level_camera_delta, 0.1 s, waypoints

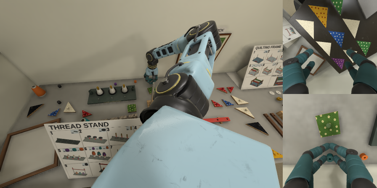R 71 594 584, 0 100 2, -100 0 -10, 0, tips 18 -6 130, 19 5 130, -19 15 131, -19 -15 131. L -482 320 -189, 0 100 0, -55 0 -83, 80, tips 18 48 131, 19 -48 131, -19 -49 131, -19 48 131. Base. Head -64 52. Camera 633, 0 79 61, 100 0 0

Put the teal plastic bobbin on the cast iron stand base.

R480460480500500500500t500511494i500482490m500480491r500520491 L500500499500499500499t500500500i500500500m500500500r500500500 B500500500 E501500
